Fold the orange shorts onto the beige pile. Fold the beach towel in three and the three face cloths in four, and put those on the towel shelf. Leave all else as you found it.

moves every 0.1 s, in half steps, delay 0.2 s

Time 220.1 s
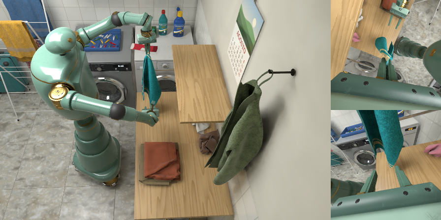C552 R481844524493553584600499509050e442761451 L477761568503598480402498478003e428735622

hold
hold
hold
hold
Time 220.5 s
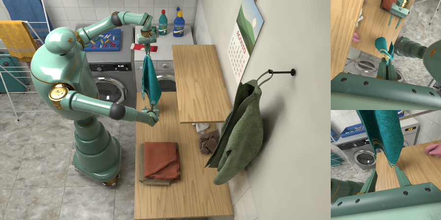C552 R481844524493553584600499509050e442761451 L477761568503598480402498478003e428735622

hold
hold
hold
hold
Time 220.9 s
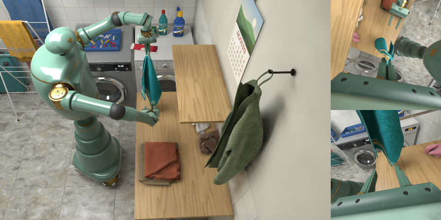C552 R481844524493553584600499509050e442761451 L477761568503598480402498478003e428735622

hold
hold
hold
hold
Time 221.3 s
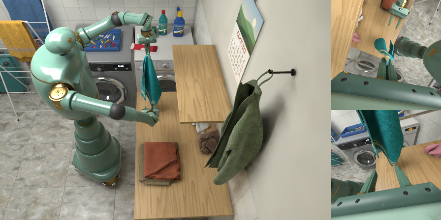C552 R481844524493553584600499509050e442761451 L477761568503598480402498478003e428735622

hold
hold
hold
hold
hold
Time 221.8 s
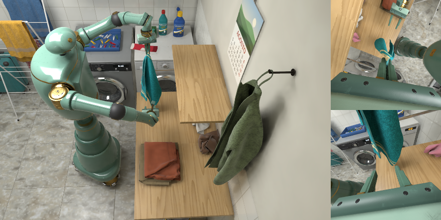C552 R481844524493553584600499509050e442761451 L477761568503598480402498478003e428735622

R490504517503496501500
R480508536503492501500e501524508
R477508544502490499500e502526510
R477508544504492498500e500522511
R477506544504492500500e501526513
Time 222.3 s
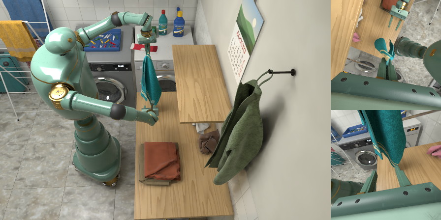C552 R478845528489552585599500513050e442764453 L477761568503598480402498478003e428735622

R480506541503492501500e498524512
R488504524
R496500510500498500500
hold
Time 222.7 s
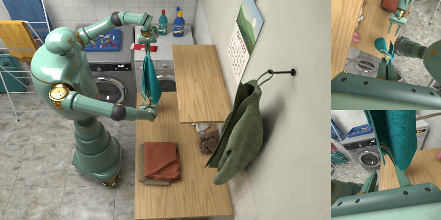C552 R474847536485550585598500518050e442768455 L477761568503598480402498478003e428735622

hold
hold
hold
hold
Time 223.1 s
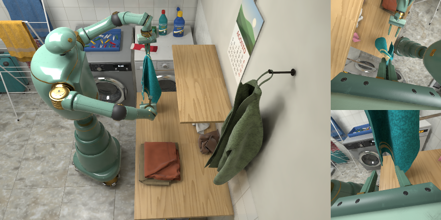C552 R474847538484550585598500519050e442768456 L477761568503598480402498478003e428735622

hold
hold
hold
hold
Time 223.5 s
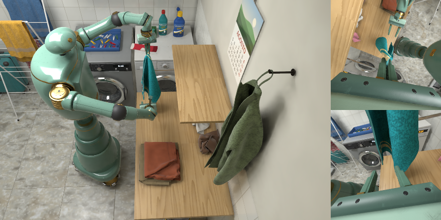C552 R474847538484550585598500519050e442768456 L477761568503598480402498478003e428735622

hold
hold
hold
hold
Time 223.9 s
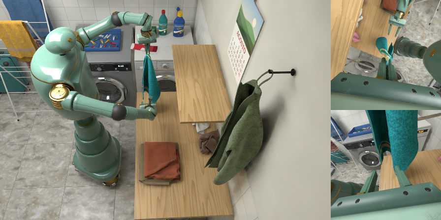C552 R474847538484550585598500519050e442768456 L477761568503598480402498478003e428735622

R490506523e500518504
R482514546500500500503e499530513
R480516556
R482514555500500500496
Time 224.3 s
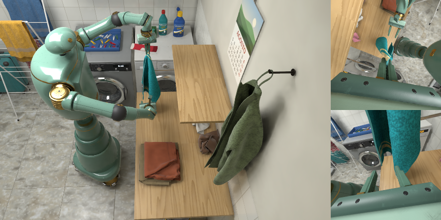C552 R472848541484550585598500519050e442770456 L477761568503598480402498478003e428735622

R483514559
R483514554
R488508535
hold
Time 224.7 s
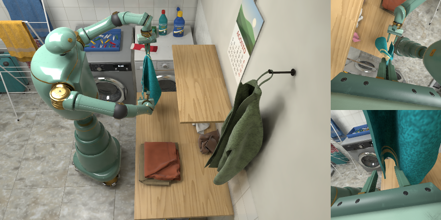C552 R468851554483550585598500519047e442775465 L477761568503598480402498478003e428735622

hold
hold
hold
hold
